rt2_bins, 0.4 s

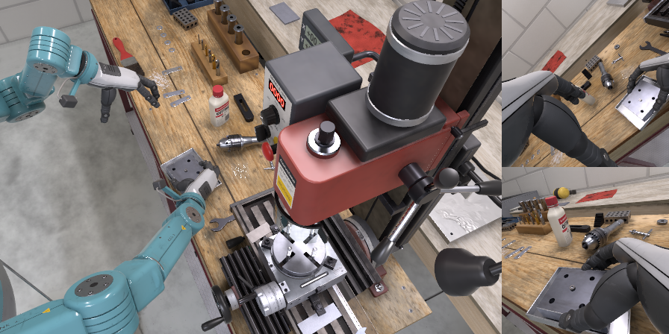R 607 125 30, -16 78 -60, 98 18 -3, 69, tips 15 5 124, 22 89 125, 5 90 125. L 523 219 218, 0 0 -100, -100 0 0, 96, tips 15 12 123, 21 -106 124, 4 -106 125. Camera 476 -482 968, 25 50 -83, 90 -43 1

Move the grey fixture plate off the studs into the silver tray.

0 128 128 127 128 128 128 110 129 128 128 128 128 128 127 129 129 128 128 128 128 128 128 0 128 128 128 128 128 128 128 128 128
